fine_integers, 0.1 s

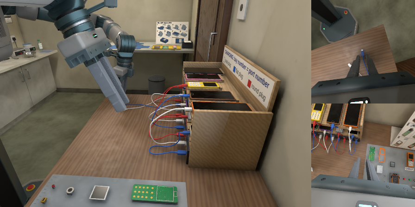R 516 -314 220, 40 -11 -91, -26 -97 0, 23. L 509 120 34, -16 8 -98, 43 90 0, 24. Camera 524 -717 416, 16 88 -45, 98 -18 0
51591,-31439,22001,29924,-3899,6441,2295,50856,11978,3360,-6590,-28940,-584,2395

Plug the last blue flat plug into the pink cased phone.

51626,-31325,22082,29925,-3898,6444,2295,50857,11983,3372,-6584,-28942,-582,2395
